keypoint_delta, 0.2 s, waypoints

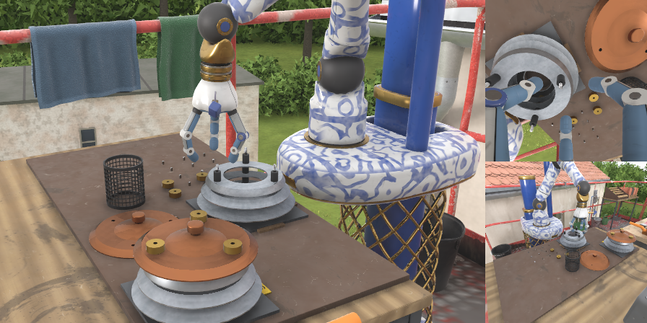R -56 406 1105, -5 100 2, -88 -5 47, 68, tips 0 -43 147, 36 21 147, -36 21 146. Base. Camera 1361, 0 36 93, 100 0 0

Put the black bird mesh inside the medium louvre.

R470496511534500494471499505t500484500i514508500m486509500 B500500500
